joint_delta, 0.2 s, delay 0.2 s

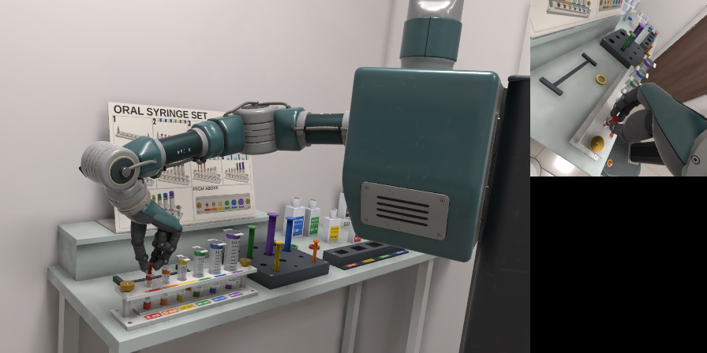R joints 85 -2 -102 77 -96 115 -1, 489 57 107, 6 -2 -100, -16 -99 1, 6, tips 15 36 125, 24 58 125, 6 56 125, -10 43 56, -22 42 51. Torso joints 755. Base. Camera -87 645 411, 50 -85 -15, -85 -52 10

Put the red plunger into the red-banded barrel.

R499500499500500499500507t500496500i500504500m500504500r500500500l501499501 B500500500
